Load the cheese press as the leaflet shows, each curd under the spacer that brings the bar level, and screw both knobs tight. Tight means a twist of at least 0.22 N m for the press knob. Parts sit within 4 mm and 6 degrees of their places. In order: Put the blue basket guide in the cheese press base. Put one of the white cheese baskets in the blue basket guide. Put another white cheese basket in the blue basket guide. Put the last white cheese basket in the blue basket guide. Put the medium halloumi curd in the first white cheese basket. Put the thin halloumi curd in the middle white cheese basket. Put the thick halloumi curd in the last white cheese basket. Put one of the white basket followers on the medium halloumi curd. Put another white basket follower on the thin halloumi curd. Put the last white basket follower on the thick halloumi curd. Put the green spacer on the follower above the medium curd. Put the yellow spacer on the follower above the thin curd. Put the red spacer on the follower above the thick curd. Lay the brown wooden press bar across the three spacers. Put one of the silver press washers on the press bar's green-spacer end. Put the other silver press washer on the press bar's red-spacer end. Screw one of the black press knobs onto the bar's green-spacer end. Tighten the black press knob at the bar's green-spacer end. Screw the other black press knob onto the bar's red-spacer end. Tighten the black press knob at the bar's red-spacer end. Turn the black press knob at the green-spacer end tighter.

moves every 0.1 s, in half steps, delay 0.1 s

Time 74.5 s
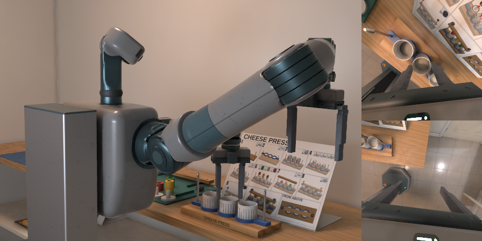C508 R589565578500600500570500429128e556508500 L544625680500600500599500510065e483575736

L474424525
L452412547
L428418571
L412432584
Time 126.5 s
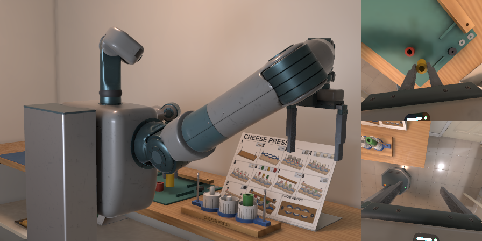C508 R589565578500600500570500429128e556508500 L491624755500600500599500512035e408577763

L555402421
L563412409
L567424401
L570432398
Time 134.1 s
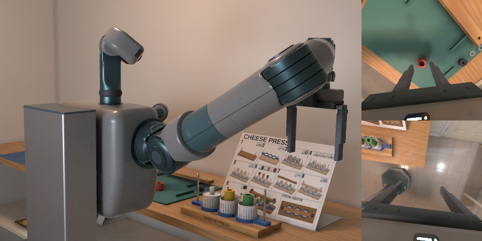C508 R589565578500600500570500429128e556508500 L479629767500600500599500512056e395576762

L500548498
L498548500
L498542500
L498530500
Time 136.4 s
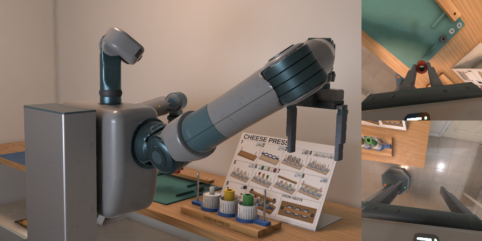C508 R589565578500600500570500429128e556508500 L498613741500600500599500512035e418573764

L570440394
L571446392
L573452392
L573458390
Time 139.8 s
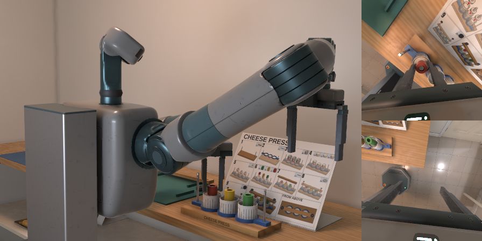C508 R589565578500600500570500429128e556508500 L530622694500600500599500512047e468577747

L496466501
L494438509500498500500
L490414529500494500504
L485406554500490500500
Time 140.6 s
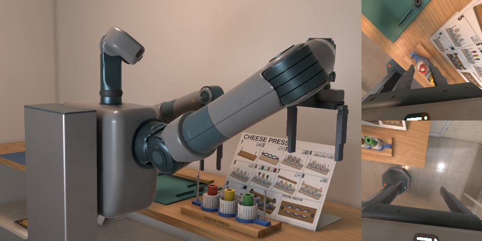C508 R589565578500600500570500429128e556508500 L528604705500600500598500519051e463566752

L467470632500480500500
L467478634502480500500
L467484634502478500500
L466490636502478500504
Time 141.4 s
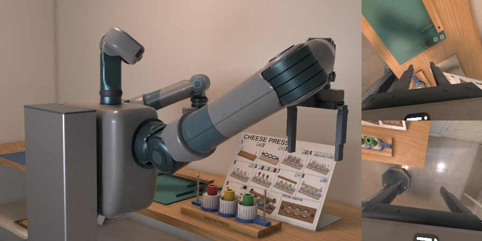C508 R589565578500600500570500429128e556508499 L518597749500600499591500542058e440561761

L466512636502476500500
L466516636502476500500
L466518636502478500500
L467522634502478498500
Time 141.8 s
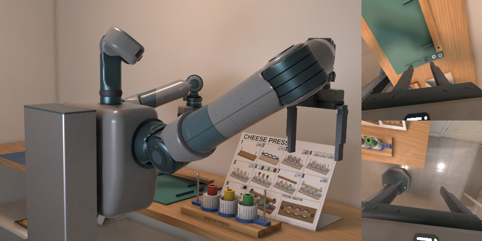C508 R589565578500600500570500429128e556508499 L513599771500600499584501554058e434561763

L467526632502480498500
L467532632502480498500
L469538631502482500500
L471548623504482501500
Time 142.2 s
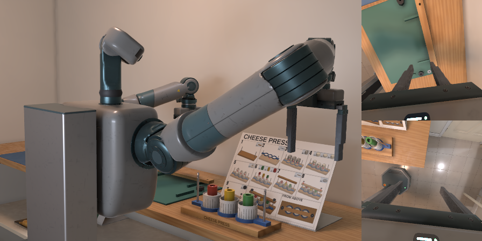C508 R589565578500600500570500429128e556508499 L509603793500600498577501563058e433560763

L474558607504484501500
L479562583504488501500
L485560554504492499500
L492550527
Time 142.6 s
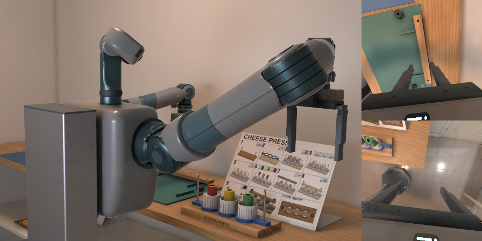C508 R589565578500600500570500429128e556508499 L504612812500600498571501570058e438561762

L496534509
L498518502
hold
L500502498500500500500
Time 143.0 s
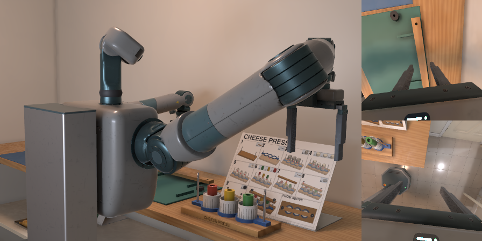C508 R589565578500600500570500429128e556508499 L504619816500600500570500572058e438564761

hold
hold
hold
hold
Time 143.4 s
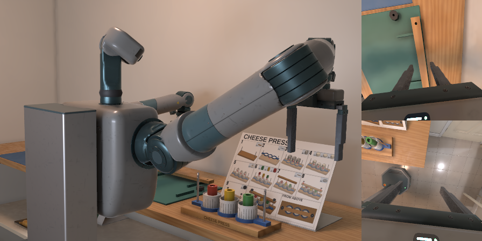C508 R589565578500600500570500429128e556508499 L504620816500600500570500572058e439564761

L498506500
L498524500
L498546500
L498562500
L496568499
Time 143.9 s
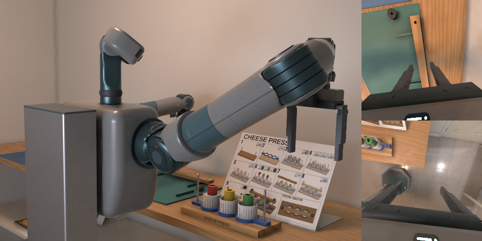C508 R589565578500600500570500429128e556508499 L504624816500600500570500572058e439565761

L498568500
L496564497
L498552498
L496538497
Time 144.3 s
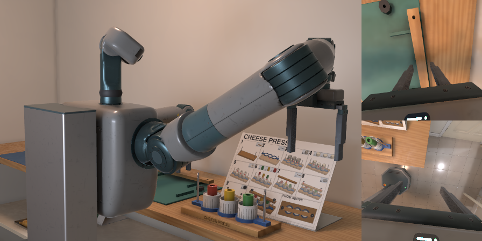C508 R589565578500600500570500429128e556508499 L504635816500600500570500572058e439571761

L498522500
L498510500500500500463
hold
hold
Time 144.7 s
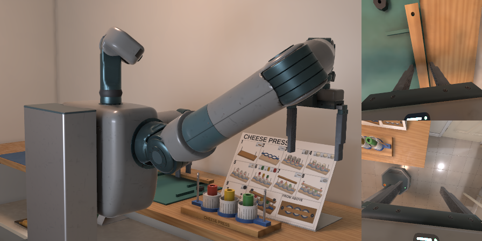C508 R589565578500600500570500429128e556508499 L504639816500600500570500572040e439573761

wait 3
L496488497
L496464497
L498430498
L499396494
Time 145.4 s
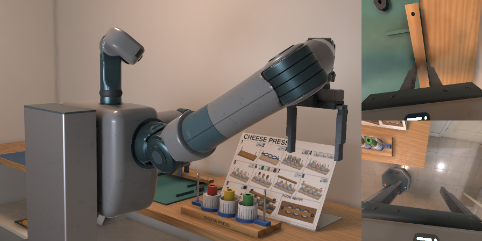C508 R589565578500600500570500429128e556508499 L504638816500600500570500572033e439573761

L503372486
L507360475
L512358462
L516362450
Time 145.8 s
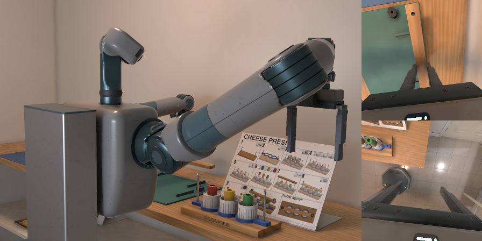C508 R589565578500600500570500429128e556508499 L505620814500600500570500572033e438564762

L523370437500502500500
L528378424
L534388411
L537400399
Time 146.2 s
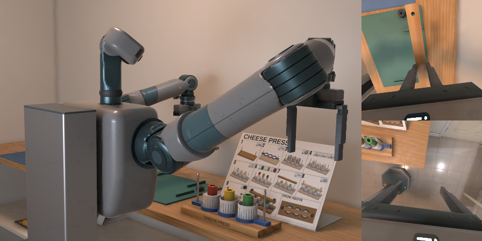C508 R589565578500600500570500429128e556508499 L508598805500600500570499571033e438554761

L543414390498502500500
L544426382
L548440375
L551452370
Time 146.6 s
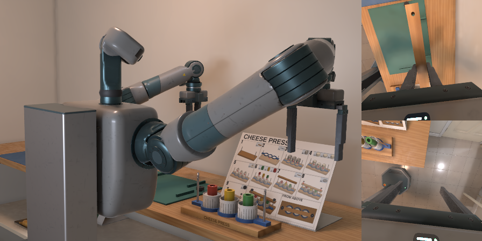C508 R589565578500600500570500429128e556508499 L515583788501600501571499571033e441548760

L551462368498502500500
L552472364
L552480364
L555488362498502500500
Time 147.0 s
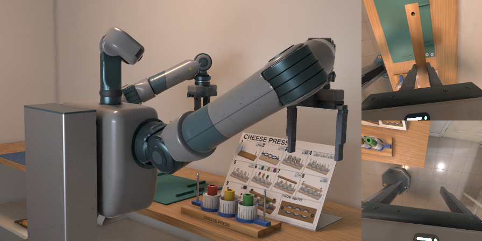C508 R589565578500600500570500429128e556508499 L524576767501600501571499570033e447546758

L554496364
L555502362
L552508364498502500500
L552512364
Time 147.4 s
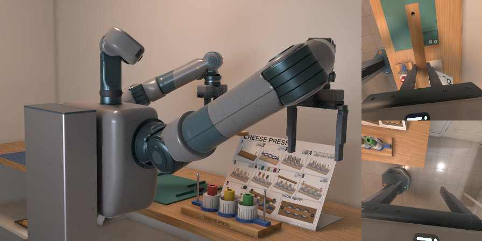C508 R589565578500600500570500429128e556508499 L533575745501600501572499570033e456545754

L552516366
L552520366500502500500
L550524365
L549528367
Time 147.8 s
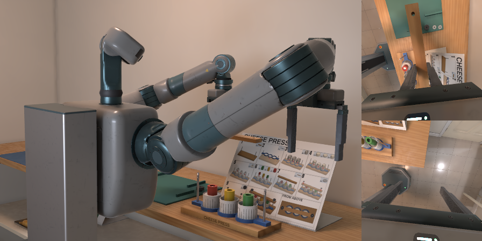C508 R589565578500600500570500429128e556508500 L542578723500600500572499569033e468546748

L551532368498502500500
L551538370
L551542371
L548548373498496498500
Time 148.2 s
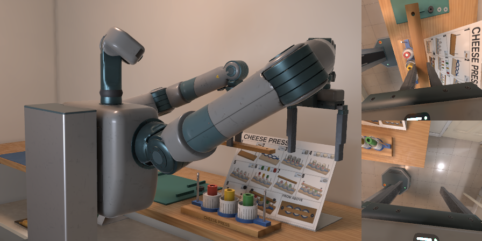C508 R589565578500600500570500429128e556508500 L550583701500600500573500568033e481548739

L545554380
L540566394
L529570418500498500500
L516566450
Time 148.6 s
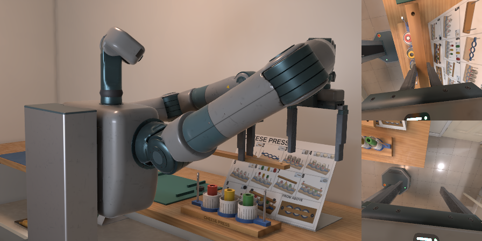C508 R589565578500600500570500429128e556508500 L558593681500600500572500570033e492552728

L505554476
L499534494
L496518499
hold
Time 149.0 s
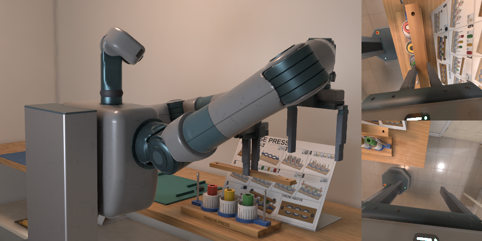C508 R589565578500600500570500429128e556508500 L561602675500600500571500570033e496557725

hold
L498498500
hold
hold
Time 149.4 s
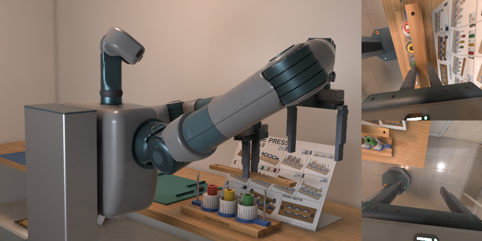C508 R589565578500600500570500429128e556508500 L561604675500600500571500570033e496558725

L494498501
L481498504
L461500510
L441500519
L428502522500498500500
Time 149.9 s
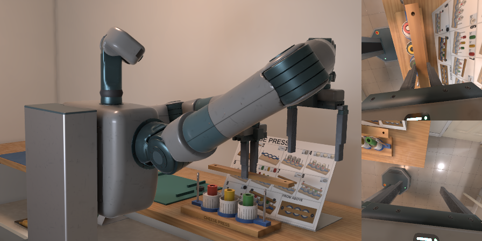C508 R589565578500600500570500429128e556508500 L559604675500600500571500570033e494558727

L424506523
L429512520
L448516514
L470520508
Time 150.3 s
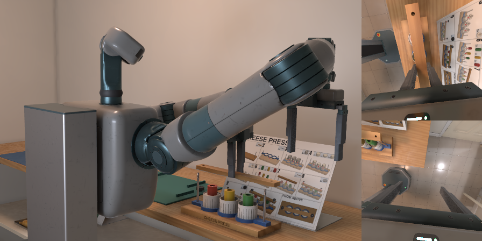C508 R589565578500600500570500429128e556508500 L548605679501600500571499571033e487560734

L487520503
L494518501
L496512499
hold
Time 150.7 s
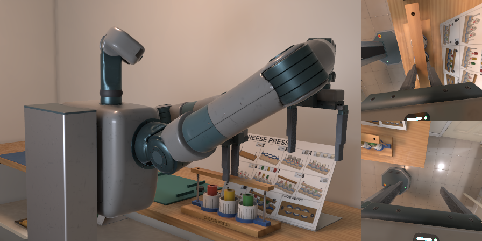C508 R589565578500600500570500429128e556508500 L544609680500600500571500571033e485563737

hold
hold
hold
L498502500502500498500
L498506500504500499500
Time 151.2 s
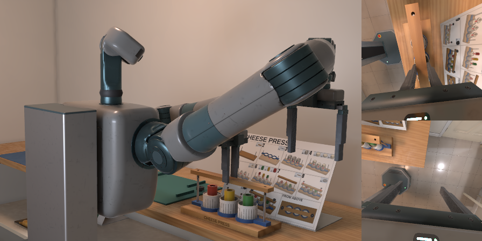C508 R589565578500600500570500429128e556508500 L544610680500600500571500571033e485564737

L496508497506500499500
L496510497508500500500
L496510497
L496510499
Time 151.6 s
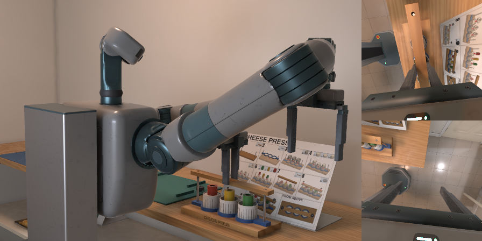C508 R589565578500600500570500429128e556508500 L544611680500600504571497571033e485564736

L498510500
L498512500
L498512500
L498512500
